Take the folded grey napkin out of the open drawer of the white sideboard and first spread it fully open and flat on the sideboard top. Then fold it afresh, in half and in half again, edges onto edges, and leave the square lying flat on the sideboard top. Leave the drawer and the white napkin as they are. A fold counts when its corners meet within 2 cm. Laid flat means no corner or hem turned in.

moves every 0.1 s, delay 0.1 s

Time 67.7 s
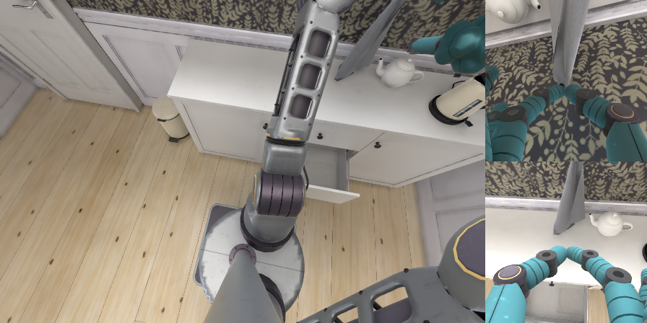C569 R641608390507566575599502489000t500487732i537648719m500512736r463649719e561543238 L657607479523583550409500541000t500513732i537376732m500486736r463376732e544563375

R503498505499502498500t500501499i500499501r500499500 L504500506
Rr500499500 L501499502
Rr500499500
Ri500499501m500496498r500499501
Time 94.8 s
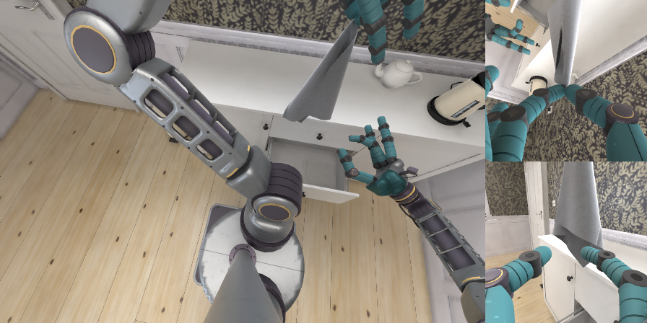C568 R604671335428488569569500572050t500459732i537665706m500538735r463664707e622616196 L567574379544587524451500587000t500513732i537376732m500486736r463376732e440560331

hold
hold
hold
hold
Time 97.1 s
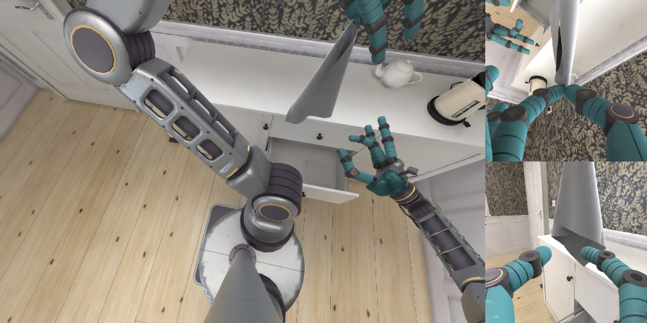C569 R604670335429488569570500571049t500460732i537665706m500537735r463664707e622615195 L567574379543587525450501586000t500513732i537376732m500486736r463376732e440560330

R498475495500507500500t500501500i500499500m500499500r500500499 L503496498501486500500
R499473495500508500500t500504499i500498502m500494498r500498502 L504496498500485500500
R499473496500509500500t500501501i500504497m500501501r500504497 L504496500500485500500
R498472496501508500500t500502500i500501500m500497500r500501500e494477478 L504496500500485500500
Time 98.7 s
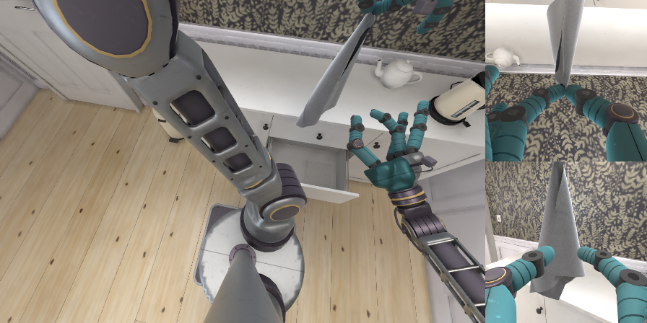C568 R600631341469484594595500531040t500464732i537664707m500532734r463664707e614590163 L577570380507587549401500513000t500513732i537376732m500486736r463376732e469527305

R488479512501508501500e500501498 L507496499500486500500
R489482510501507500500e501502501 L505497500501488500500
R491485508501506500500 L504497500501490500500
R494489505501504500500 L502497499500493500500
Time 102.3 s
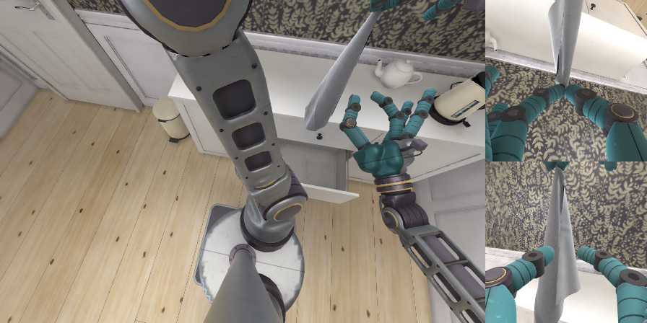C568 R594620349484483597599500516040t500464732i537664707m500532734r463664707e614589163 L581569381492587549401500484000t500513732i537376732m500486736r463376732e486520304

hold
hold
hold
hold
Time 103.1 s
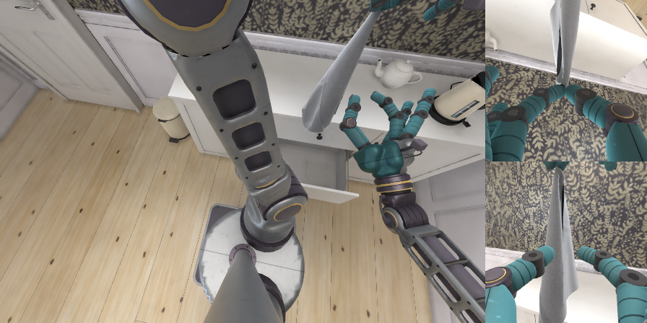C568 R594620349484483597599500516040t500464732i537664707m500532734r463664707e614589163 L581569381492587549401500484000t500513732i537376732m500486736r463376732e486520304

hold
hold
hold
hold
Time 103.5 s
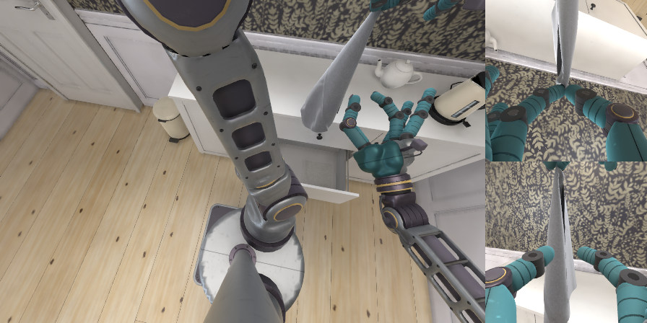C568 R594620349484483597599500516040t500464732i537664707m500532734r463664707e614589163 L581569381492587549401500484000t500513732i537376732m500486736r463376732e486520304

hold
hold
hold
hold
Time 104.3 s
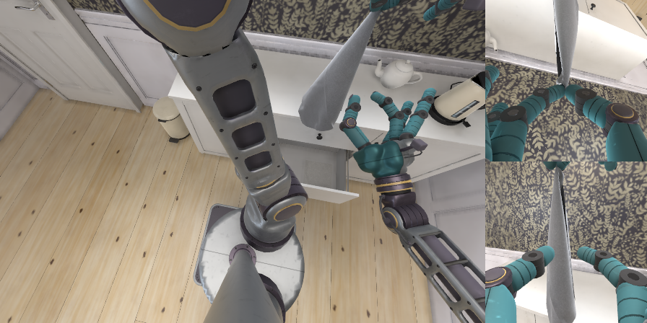C568 R594620349484483597599500516040t500464732i537664707m500532734r463664707e614589163 L581569381492587549401500484000t500513732i537376732m500486736r463376732e486520304

hold
hold
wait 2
R499500498t500502500m500499501 L497498499500502500500
R501501497501499500500t500503499i500499501m500497499r500499501 L497497498500504500500
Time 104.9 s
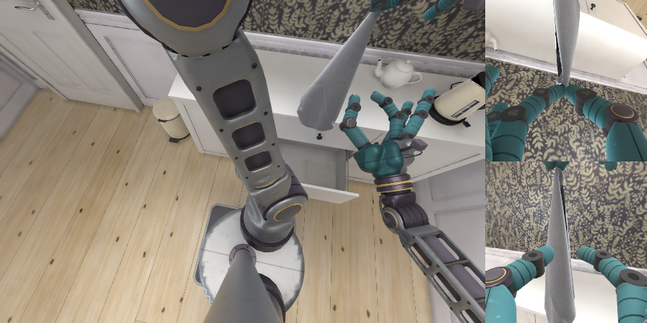C568 R594620349484483597599500516040t500464732i537664707m500532734r463664707e614589163 L581569381492587549401500484000t500513732i537376732m500486736r463376732e485520304

R502504495502498500500t500502500i500500499m500498500r500500499 L495496498500506499500
R504507493502497501500i500500499r500500499 L494495498500509499500
R505510491502496501500i500501499r500501499 L494494498500512500500
R506511490503495501500 L494493497500513500500
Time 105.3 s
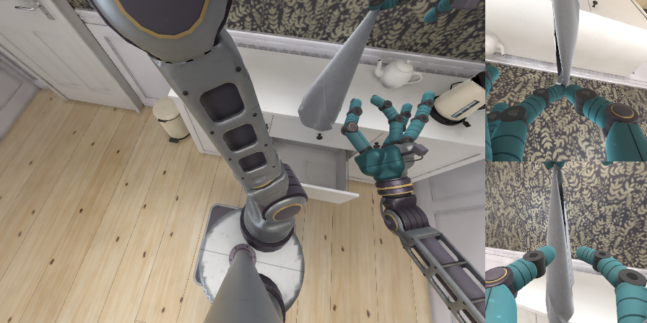C568 R596623347481480596598500520036t500466732i537663707m500531734r463663707e615592162 L580568381498587550400500495000t500513732i537376732m500486736r463376732e481521304

R508512490503495501500 L493493497500514500500
R507513490503495501500 L493494498500515499500
R507514489504495501500 L492494498500515499500
R507514489504494501500 L491493498500516500500
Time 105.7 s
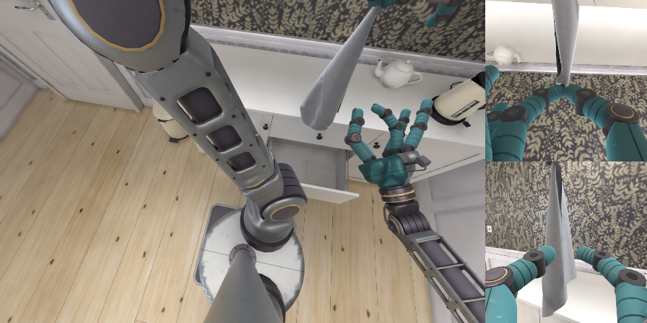C568 R599629342474476594596501527036t500467732i537664706m500530734r463664706e617598162 L579566380509587549402500518000t500513732i537376732m500486736r463376732e471526306

R508514489503494501500 L493492497500516500500
R508513490503495501500 L493493498500515500500
R507513490504495501500 L493494498500515500500
R507514489504495502500 L493493498500515499500e483517517
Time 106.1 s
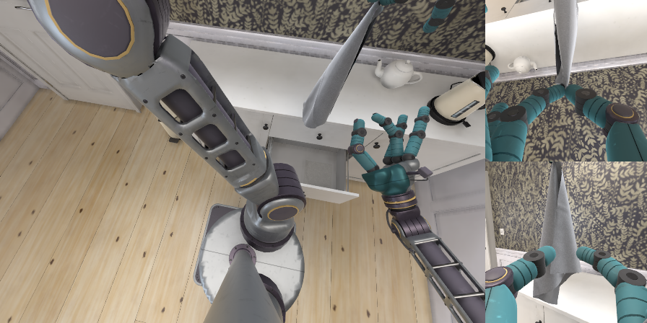C568 R603635338467471590594501534036t500467732i537664706m500530734r463664706e619604163 L576564379520587545409500541000t500513732i537376732m500486736r463376732e462532310

R507513490503494502500 L493493498500515499500
R506513491503494501500 L492493498500515500500
R505512492504495501500 L493494498500515500500
R505514492504495501500 L493494498500516500500
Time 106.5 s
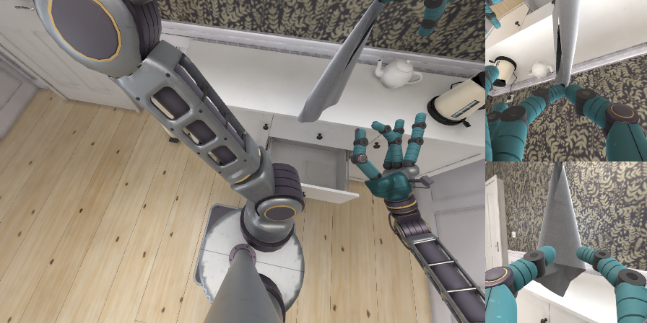C568 R606641333460466585590501543036t500467732i537664706m500530734r463664706e621610166 L575562379531587539421500562000t500513732i537376732m500486736r463376732e455539316

R504513494504495501500 L493494498500516500500
R503512496504495501500 L493493499500516500500
R502511497503495502500 L494494499500515500500
R501511498503495502500 L494494499500515500500
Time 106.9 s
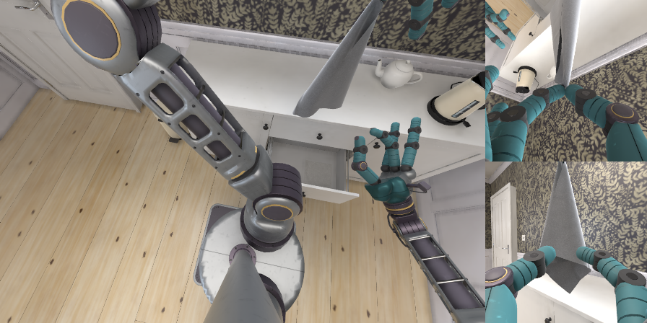C568 R608648331454461580587500550036t500467732i537664706m500530734r463664706e622619171 L573560378540586530440500580000t500513732i537376732m500486736r463376732e450547325

R499511500504495502500 L494494499500515500500
R498511502504495503500 L494494499500515500500
R498511503504496504500 L494494499500515500500
R496511503504496503500 L495494498500515500500
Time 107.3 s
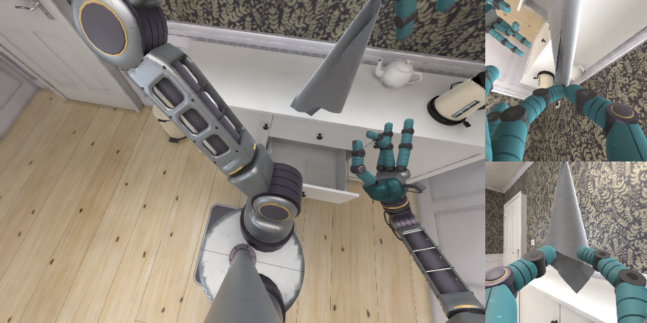C568 R608653331450456574583501556036t500467732i537664706m500530734r463664706e624627177 L571558378546586520460501592000t500513732i537376732m500486736r463376732e449552333

R494511504504496503500 L495494498500515500500
R493510506504495503500 L495495499500516500500
R492510508504495504500 L495495499500516500500
R491510510504495504500 L495495499500516501500
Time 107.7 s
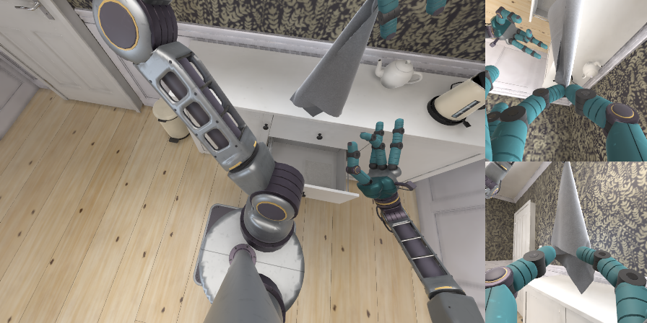C568 R606658333446449567578501563036t500467732i537664706m500530734r463664706e624638185 L569556377550586508484500599000t500513732i537376732m500486736r463376732e450558342

R491510509504496504500 L496495498500516501500
R492509508503496503500 L497495498500515500500e510502513
R491510509503496503500 L496495499501515500500e508497505
R491509509503496503500 L495494498501515500500e510497507
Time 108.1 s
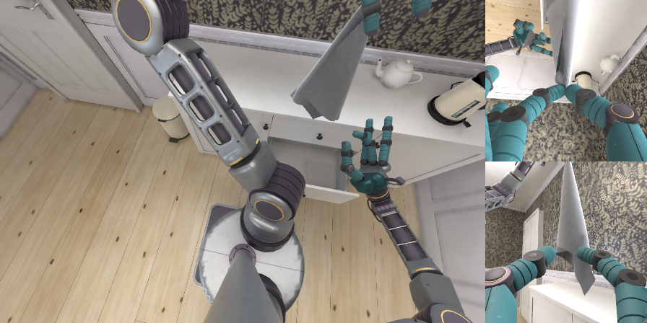C569 R603663337444443561573501568036t500467732i537664706m500530734r463664706e622648195 L568555376550586495508500600000t500513732i537376732m500486736r463376732e454560349

R491509509503496504500 L496495498500515500500e511496506
R493508509503496503500 L497496499500514500500e510491500
R492508508503497503500 L497495499500512500500e508489496
R492506507503497503500 L496495498500511500500e509489497
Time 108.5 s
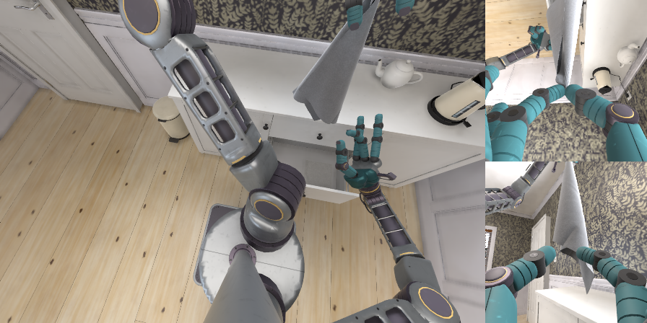C569 R600667340443438554568501573036t500467732i537664706m500530734r463664706e619656205 L567553376548586484531500595000t500513732i537376732m500486736r463376732e458558350

R493505506503497503500 L496496498500510500500e509494502
R495505505502498502500 L497497499501509500500e510498507
R495505505501498502500 L498497499501508500500e509497506
R495504504502498502500 L498496498500507500500e508495502
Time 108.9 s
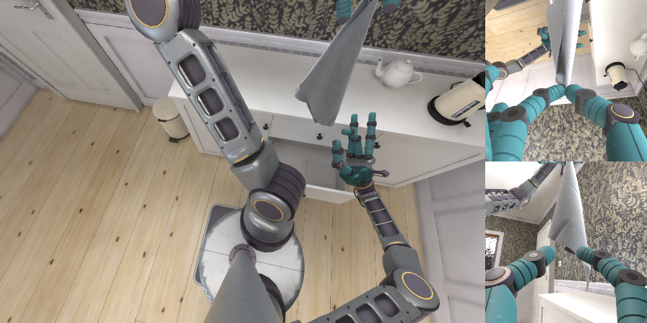C569 R598670343442435549565500576036t500467732i537664706m500530734r463664706e616663213 L566552375545586477546500589000t500513732i537376732m500486736r463376732e462556351

R495503503 L497497498500506500500e507494499
R496502502501499501500 L497497499500505500500e506494498
R497500501 L498497498500503500500e505496500
R497500501501499501500 L498498498501502500500e504499503
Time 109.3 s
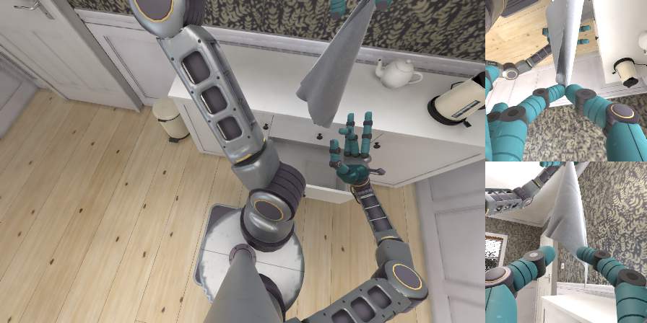C569 R596672344442433546563500578036t500467732i537664706m500530734r463664706e613667218 L566551375542586473553500585000t500513732i537376732m500486736r463376732e464553350

L498498498501502500500e503500503
L498498499
R499497499
hold
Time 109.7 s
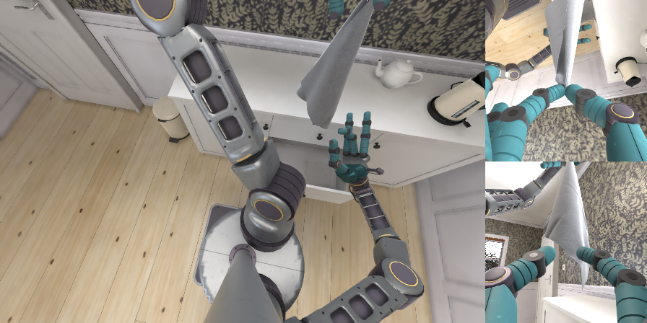C569 R596673345443432545562500578036t500467732i537664706m500530734r463664706e612668220 L566552375542587472555500583000t500513732i537376732m500486736r463376732e465553351

hold
hold
hold
hold
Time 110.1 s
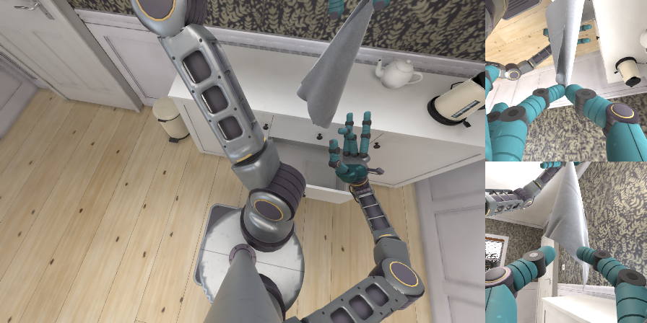C569 R596673345443432545562500578036t500467732i537664706m500530734r463664706e613668219 L566552375542587473555500584000t500513732i537376732m500486736r463376732e465553351

hold
hold
hold
hold
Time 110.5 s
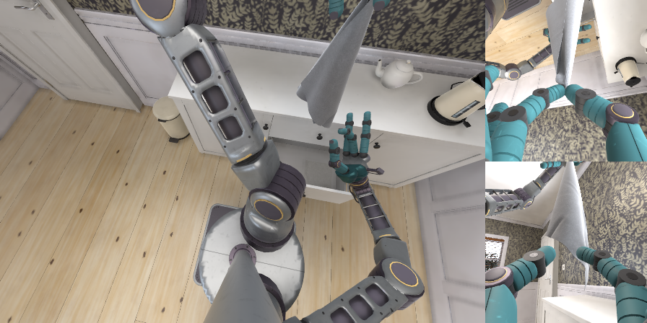C569 R596673345443432545562500578036t500467732i537664706m500530734r463664706e613668219 L566552375542587473555500584000t500513732i537376732m500486736r463376732e465553351

hold
hold
hold
hold
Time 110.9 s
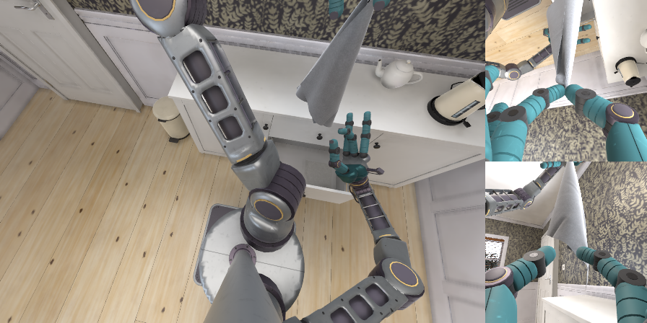C569 R596673345443432545562500578036t500467732i537664706m500530734r463664706e613668219 L566552375542587473555500584000t500513732i537376732m500486736r463376732e465553351

hold
hold
hold
hold
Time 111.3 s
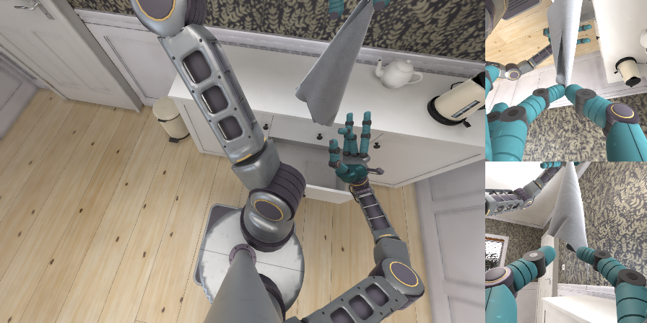C569 R596673345443432545562500578036t500467732i537664706m500530734r463664706e613668219 L566552375542587473555500584000t500513732i537376732m500486736r463376732e465553351

hold
hold
hold
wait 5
R498498500 L498496498500499500500
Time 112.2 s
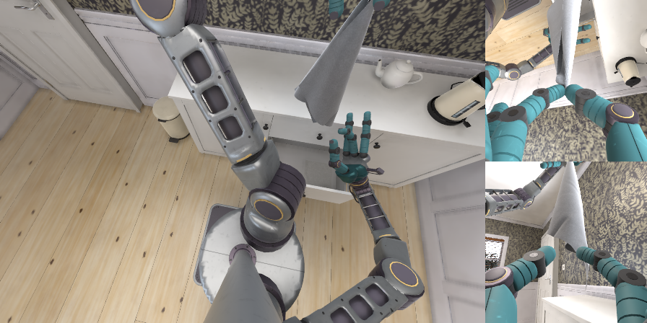C569 R596673345443432545562500578036t500467732i537664706m500530734r463664706e613668219 L566552375542587473555500584000t500513732i537376732m500486736r463376732e465553351

R496498500 L498494497500497500500
R494497499 L498490496500495500500
R493496499 L497488495500494500500
R492495499 L497485494500492500500
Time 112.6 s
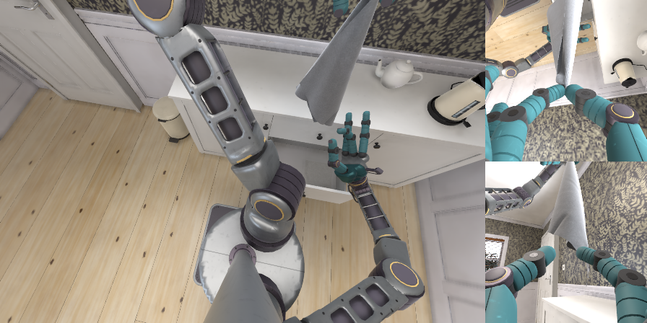C569 R594672345443432545562500578036t500467732i537664706m500530734r463664706e613668219 L566549374543587475550500586000t500513732i537376732m500486736r463376732e465552349

R490495500 L497483494500491499500
R490495500 L497483494500490499500
R490495500 L497483494500490500500
R490495500 L497483493500490500500
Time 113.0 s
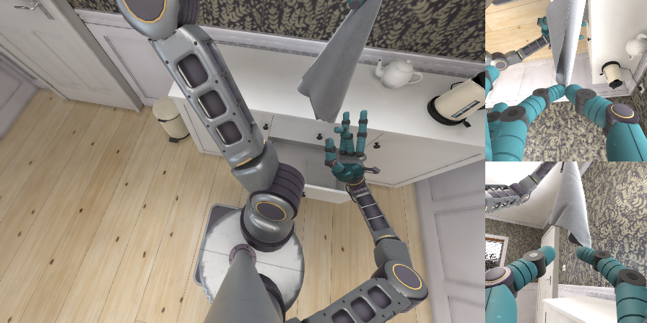C569 R591671345443432545562500578036t500467732i537664706m500530734r463664706e613667218 L565543373547586481537500593000t500513732i537376732m500486736r463376732e464548343

R490495500 L498482493500490500500
R491495500 L497484494500491500500
R491496500 L497485495500492499500
R493497500 L498488496500493499500
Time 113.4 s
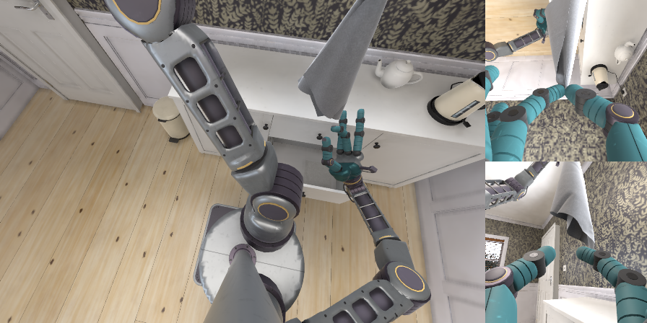C568 R587670346443432545562500578036t500467732i537664706m500530734r463664706e614666217 L565536371548587488523500597000t500513732i537376732m500486736r463376732e464544337

R493497499 L498489496500494500500
R495497499 L498491496500496500500
R496497499 L498493497500497500500
L497495498
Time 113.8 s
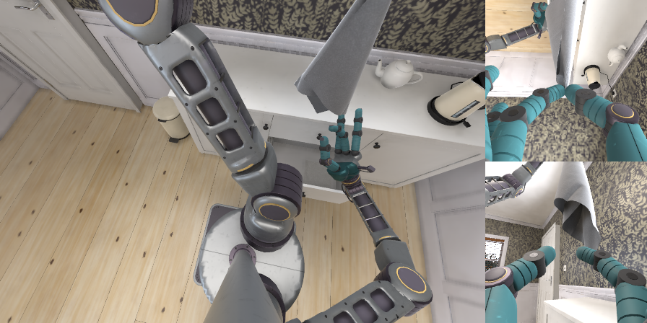C568 R585669346443432545562500578036t500467732i537664706m500530734r463664706e614665217 L565532370549587493515500599000t500513732i537376732m500486736r463376732e464541333

R497498500 L498496498500499500500
hold
hold
hold
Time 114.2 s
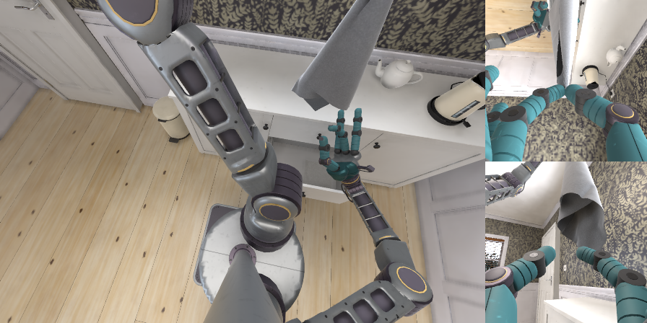C568 R585669346443432545562500578036t500467732i537664706m500530734r463664706e614665217 L565532370549587493513500599000t500513732i537376732m500486736r463376732e464540332

hold
hold
hold
hold
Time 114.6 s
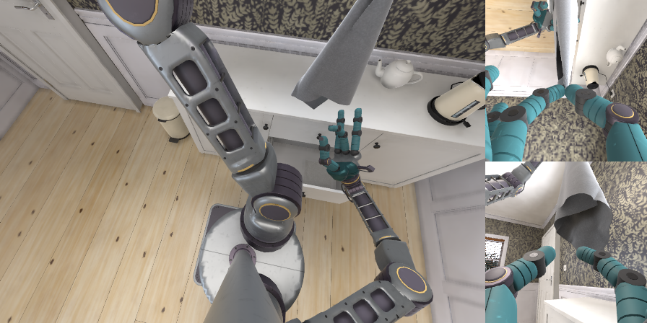C568 R585669346443432545562500578036t500467732i537664706m500530734r463664706e615665217 L565532370549587493513500599000t500513732i537376732m500486736r463376732e464540332

hold
hold
hold
hold
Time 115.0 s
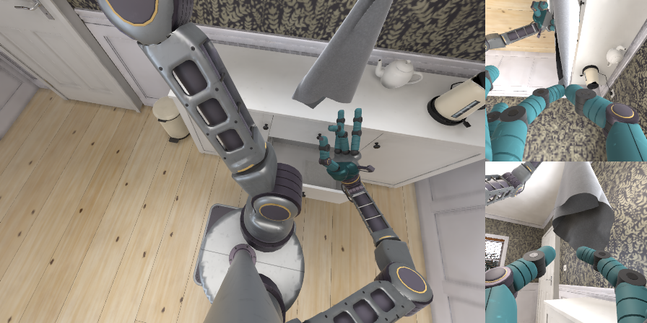C568 R585669346443432545562500578036t500467732i537664706m500530734r463664706e615665217 L565532370549587493513500599000t500513732i537376732m500486736r463376732e464540332

R499498499
hold
hold
hold
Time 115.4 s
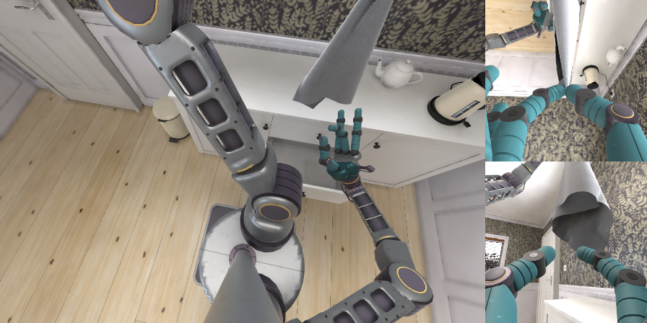C568 R585669346443432545562500578036t500467732i537664706m500530734r463664706e615665217 L565532370549587493513500599000t500513732i537376732m500486736r463376732e464540332

hold
hold
hold
hold
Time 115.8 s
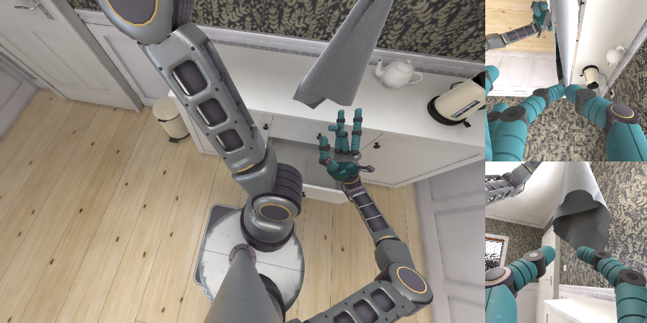C568 R585669346443432545562500578036t500467732i537664706m500530734r463664706e615665217 L565532370549587493513500599000t500513732i537376732m500486736r463376732e464540332

hold
hold
hold
hold
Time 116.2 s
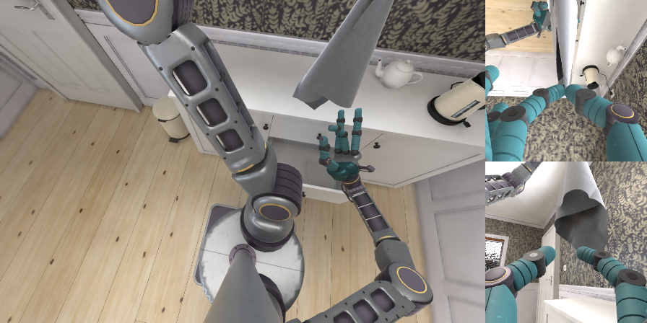C568 R585669346443432545562500578036t500467732i537664706m500530734r463664706e615665217 L565532370549587493513500599000t500513732i537376732m500486736r463376732e464540332

hold
hold
hold
hold
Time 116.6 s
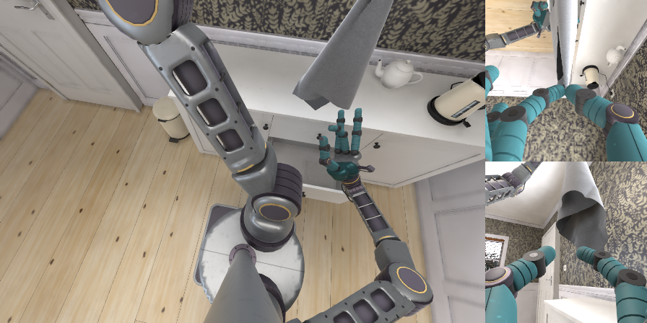C568 R585669346443432545562500578036t500467732i537664706m500530734r463664706e615665217 L565532370549587493513500599000t500513732i537376732m500486736r463376732e464540332

hold
hold
hold
hold
